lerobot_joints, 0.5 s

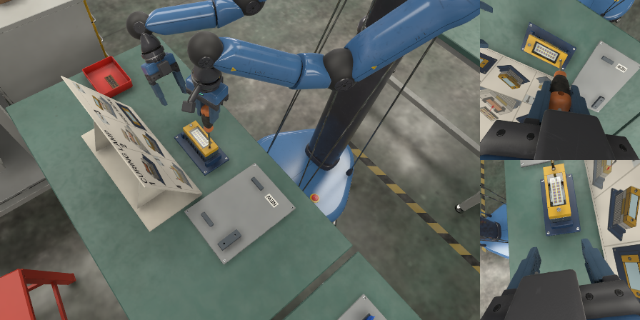R joints 26 21 67 32 -103 -113, 513 -296 952, 0 57 -82, 100 0 0, 68. L joints -35 34 76 0 -109 -130, 524 -100 1075, 0 -1 -100, -25 97 -1, 31. Torso joints 845. Base. Camera 844 347 1824, -35 -34 -88, -76 65 5
{"right_j1.pos": 25.8, "right_j2.pos": 20.8, "right_j3.pos": 67.3, "right_j4.pos": 32.0, "right_j5.pos": -102.7, "right_j6.pos": -112.5, "right_grip.pos": 72, "left_j1.pos": -35.3, "left_j2.pos": 33.5, "left_j3.pos": 76.2, "left_j4.pos": 0.2, "left_j5.pos": -109.3, "left_j6.pos": -130.1, "left_grip.pos": 33, "t1.pos": 844.7, "forward.pos": 0.0, "left.pos": 0.0, "turn_left.pos": 0.0}

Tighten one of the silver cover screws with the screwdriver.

{"right_j1.pos": 25.8, "right_j2.pos": 20.8, "right_j3.pos": 67.3, "right_j4.pos": 32.0, "right_j5.pos": -102.7, "right_j6.pos": -112.6, "right_grip.pos": 72, "left_j1.pos": -35.3, "left_j2.pos": 33.2, "left_j3.pos": 77.3, "left_j4.pos": 0.2, "left_j5.pos": -109.9, "left_j6.pos": -129.7, "left_grip.pos": 0, "t1.pos": 844.8, "forward.pos": 0.0, "left.pos": -0.1, "turn_left.pos": 0.0}
